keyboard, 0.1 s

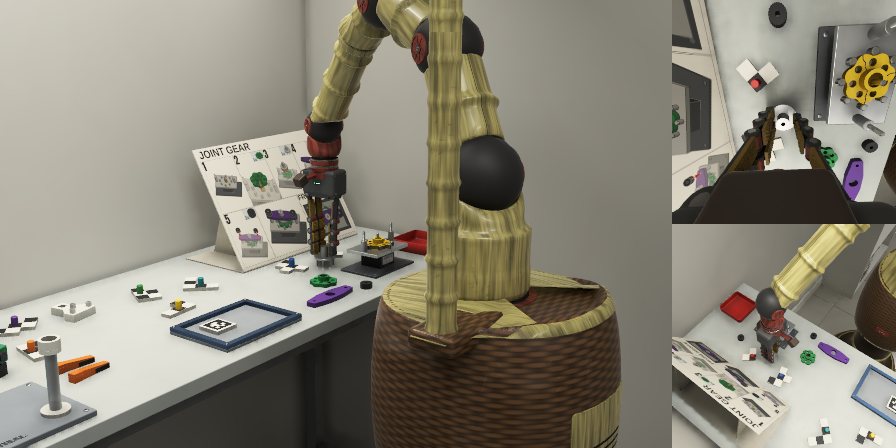R -31 552 1954, 0 100 0, 79 0 -62, 29. Camera 599, 0 25 97, 100 1 0

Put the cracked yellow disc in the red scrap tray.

> r4
